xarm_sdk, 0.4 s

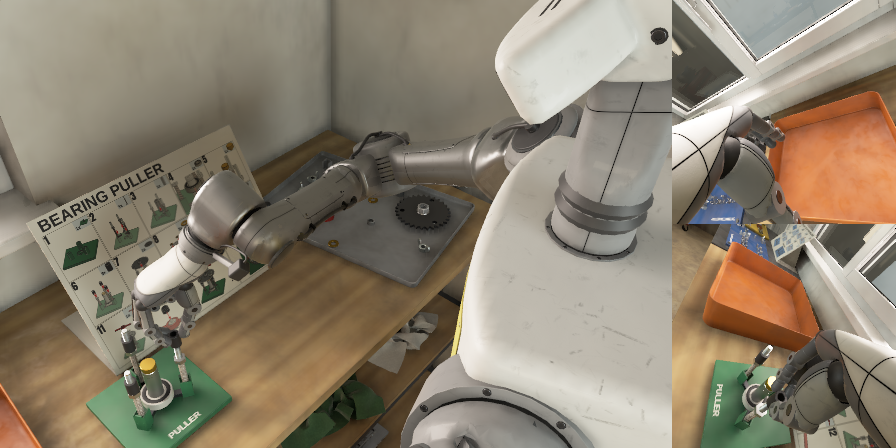R 557 -21 165, 0 0 -100, 73 69 0, 10, tips 16 37 134, 26 63 135, 7 63 135, -11 47 60. L 596 375 341, 0 0 -100, -99 -11 0, 104, tips 9 10 133, 25 -112 135, 6 -113 135, -11 -113 131. Base. Camera 88 408 854, 33 -70 -63, -91 -42 0
right.set_servo_cartesian([556.6, -20.9, 164.8, 179.9, -0.1, 133.5])
right.set_gripper_position(82)
right.move_thumb(16.3, 36.9, 134.2)
right.move_index(25.8, 63.4, 135.3)
right.move_middle(6.8, 62.9, 135.0)
right.move_ring(-10.7, 46.9, 60.2)
left.set_servo_cartesian([595.7, 375.5, 341.5, 179.8, 0.2, -83.7])
left.set_gripper_position(850)
left.move_thumb(8.8, 9.9, 133.1)
left.move_index(24.9, -112.4, 134.8)
left.move_middle(6.5, -112.6, 135.3)
left.move_ring(-11.4, -113.3, 131.3)
base.move(0.0, 0.0, 0.0)

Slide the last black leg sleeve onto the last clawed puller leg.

right.set_servo_cartesian([556.4, -21.0, 154.6, 179.8, -0.1, 133.5])
right.set_gripper_position(0)
right.move_thumb(14.3, 46.1, 130.9)
right.move_index(24.9, 59.5, 134.0)
right.move_middle(6.5, 58.0, 132.7)
left.set_servo_cartesian([595.9, 375.5, 341.3, 179.8, 0.3, -83.7])
base.move(0.1, -0.2, 0.0)
